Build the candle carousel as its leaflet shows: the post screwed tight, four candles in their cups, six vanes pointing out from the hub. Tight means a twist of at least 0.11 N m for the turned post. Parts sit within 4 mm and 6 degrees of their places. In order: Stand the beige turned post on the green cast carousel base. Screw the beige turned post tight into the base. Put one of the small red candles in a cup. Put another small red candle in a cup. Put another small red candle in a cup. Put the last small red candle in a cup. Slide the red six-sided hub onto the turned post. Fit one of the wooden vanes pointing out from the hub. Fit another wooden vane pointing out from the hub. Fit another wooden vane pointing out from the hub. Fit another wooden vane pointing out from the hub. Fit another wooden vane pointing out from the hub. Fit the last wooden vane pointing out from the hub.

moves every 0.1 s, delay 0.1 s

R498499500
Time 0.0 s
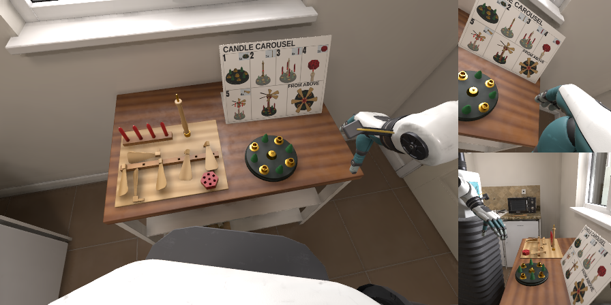C558 R569611323500600500512500599096t515488623i521606624m504606625r487607622l472604602e612590240 E506558

R498496500
R498489500e502488498
R499481501e501480498
R499478501e501476497
R498485500e501482496
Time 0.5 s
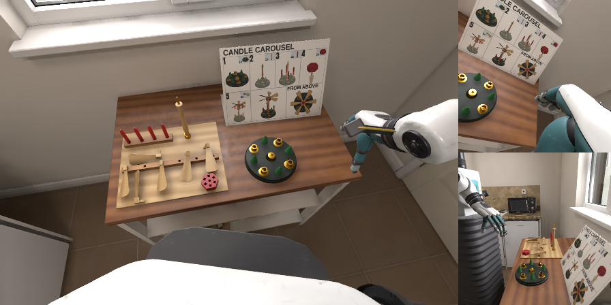C558 R569610324500600500512500599096t515488623i521606624m504606625r487607622l472604602e612591241 E506558

R498494500e501490497
hold
hold
hold
hold
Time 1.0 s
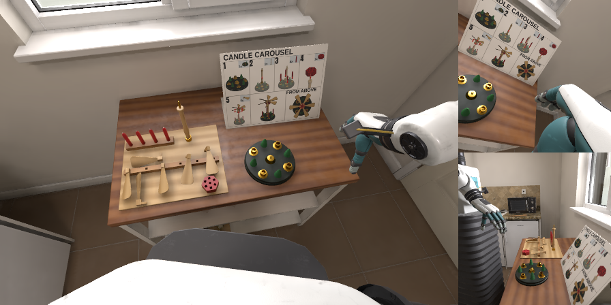C558 R569611324500600500512500599096t515488623i521606624m504606625r487607622l472604602e611590241 E506558

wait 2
R497499500500500501500
R495500499499501503500
R492501498498501505500
R490501497498502507500
R488502496497503508500
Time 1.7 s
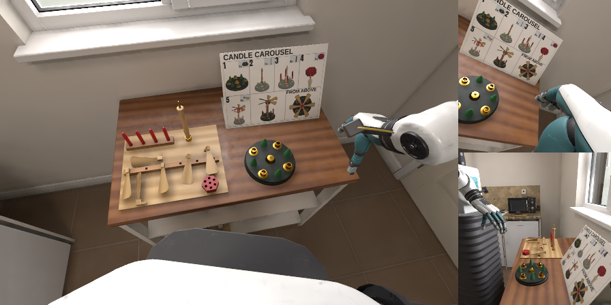C558 R568611323496600499513502599096t515488623i521606624m504606625r487607622l472604602e611591241 E506558

R485502495496503510500
R483503494495504513500
R481502493494505515500
R479501492494505516500
R477500491492506518500
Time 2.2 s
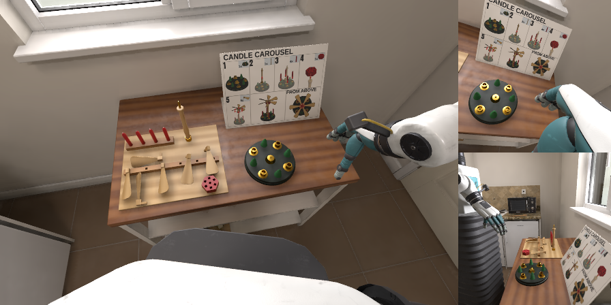C558 R560613320475597493518512598096t515488623i521606624m504606625r487607622l472604602e610593240 E506558

R476499490491507520500
R475497490489508522500
R474495490488509523500
R474492490486510524500
R475490490484511526500
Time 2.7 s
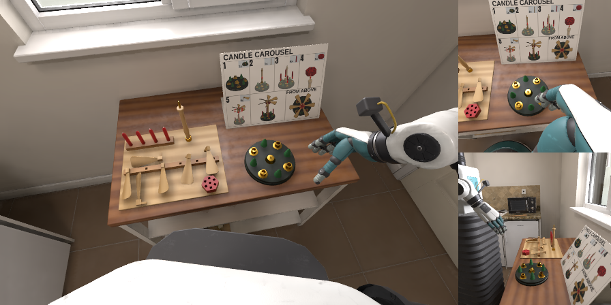C558 R546612314441579483522536591096t515488623i521606624m504606625r487607622l472604602e607596238 E506558

R476487490483511527500
R478484491481512528500
R480481492478512528500
R482480494476512529500
R486478496474513530500
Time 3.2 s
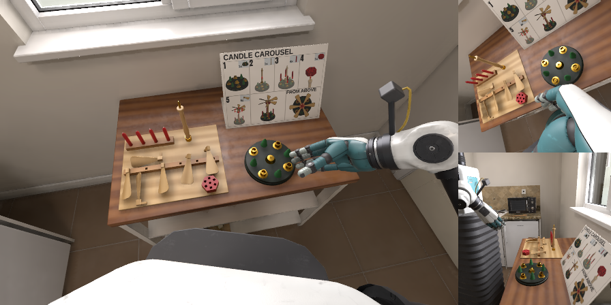C558 R534603309408535481513571569096t515488623i521606624m504606625r487607622l472604602e604601235 E506558

R490476499471513531500
R495475501469512532500
R500475503468511532500
R506476506466510533500
R511478509464509534500
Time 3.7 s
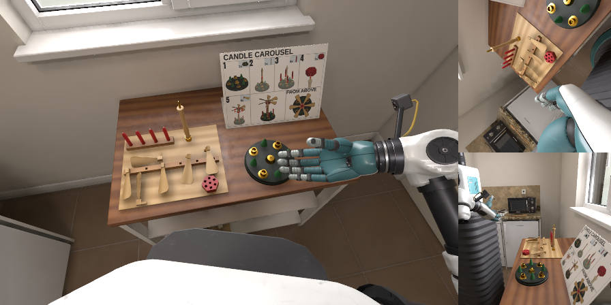C558 R530589310403474501475594525096t515488623i521606624m504606625r487607622l472604602e600606230 E506558

R516480512463507535500
R522481516464507536500
R529483522466507537500
R536483529468508538500
R543484536470510539500
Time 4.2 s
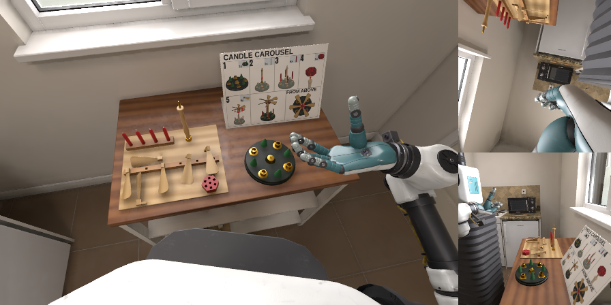C558 R542577319438436545423560478096t515488623i521606624m504606625r487607622l472604602e594611225 E506558

R550486541472511539500
R556491545473512541500
R560498547474513542500
R561507546474512543500
R558517543474509543500
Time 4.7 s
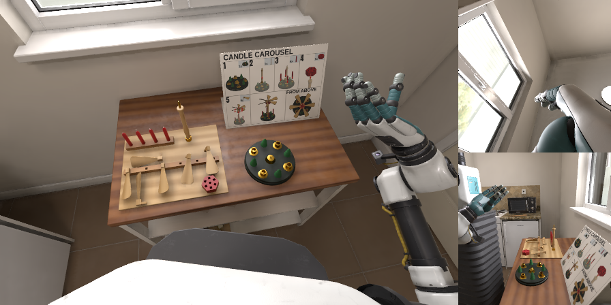C558 R572573341497445584403481484096t515488623i521606624m504606625r487607622l472604602e588615227 E506558

R553528539474506544500
R545537536474504545500
R535543534474502544500
R523545532475500542500
R513542530476498540500
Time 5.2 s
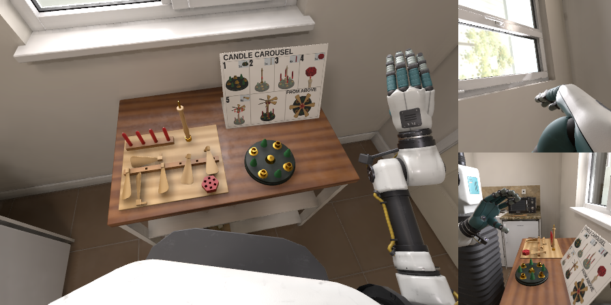C558 R600591361527502596447417517096t515488623i521606624m504606625r487607622l472604602e583619234 E506558

R504534529477496534500
R499524528479495528500
R495515526481495522500
R492508522481495518500
R489502519482494516500
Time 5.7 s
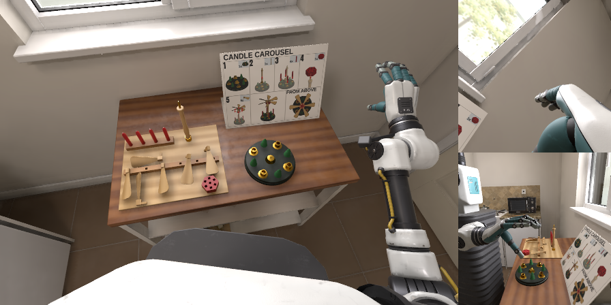C558 R602611375504550587497413550096t515488623i521606624m504606625r487607622l472604602e581619245 E506558

R487499516483493515500
R485497512483492514500
R483494509484491513500
R482492506484491512500
R481493504484491511500
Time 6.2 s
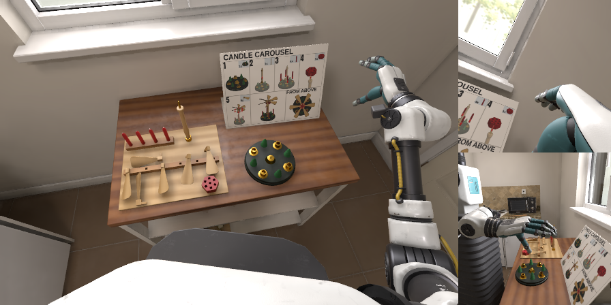C558 R594612382477571566510434575096t515488623i521606624m504606625r487607622l472604602e583615258 E506558

R480494503485491508500
R479498504486491504500
R477504508487490499500
R476513513488491494500
R475519515490492490500
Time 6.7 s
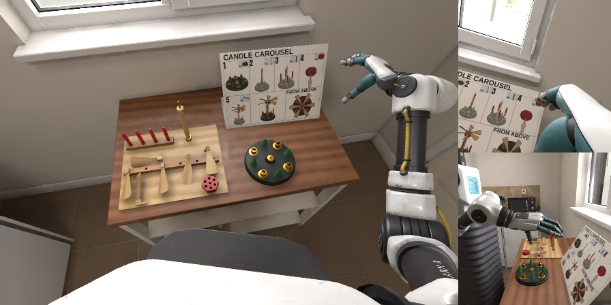C558 R583612384460582540503457590096t515488623i521606624m504606625r487607622l472604602e580610271 E506558

R473521515492492487500
R473519513494491487500
R472515510494491488500
R471513508494491489500
R470511507495490489500
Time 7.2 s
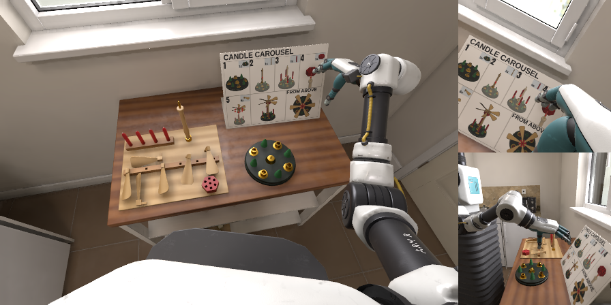C558 R571624391472594521481473595096t515488623i521606624m504606625r487607622l472604602e565607286 E506558

R471508505495490490500
R472506503495490491500
R473504502496491491500
R474503501496491492500
R476501501497491493500
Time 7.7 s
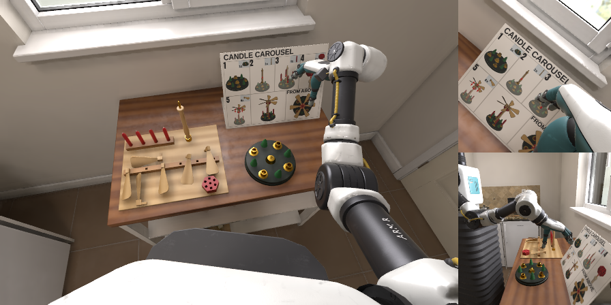C558 R557629393486599509461487591096t515488623i521606624m504606625r487607622l472604602e552603294 E506558

R479500500497492494500
R482499500497493494500
R484498499498494495500
R487498499499495496500
R490499499499497497500
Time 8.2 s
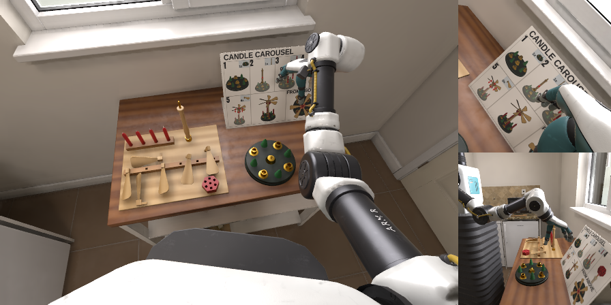C558 R548630394497600502448497585096t515488623i521606624m504606625r487607622l472604602e544598299 E506558

R492498499499498498500
hold
R498498499
hold
hold
hold
